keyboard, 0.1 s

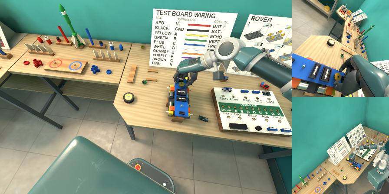R 165 462 361, 0 100 -1, -94 1 35, 18, tips 15 24 124, 15 71 125, 6 43 74, -10 40 66, -21 39 60. Base. Head 28 58. Camera 1346, 0 85 52, 100 0 0

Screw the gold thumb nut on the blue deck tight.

> q11
